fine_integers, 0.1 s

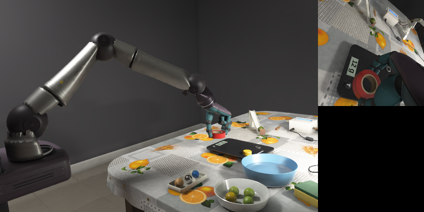R 693 -239 834, 1 0 -100, 97 -22 1, 55, tips 15 10 124, 24 80 126, 6 81 125, -10 43 56, -22 42 51. Camera -173 -883 1151, 65 74 -18, 74 -67 -6
69274,-23893,83410,24544,19529,83,5530,1509,1018,12434,2380,8021,12562,649,8077,12515,-973,4267,5586,-2199,4156,5128

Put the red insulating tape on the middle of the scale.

71990,-26797,82809,24581,19412,146,4059,1597,2149,12347,2306,7338,12515,650,7565,12418,-984,4251,5589,-2138,4078,5212
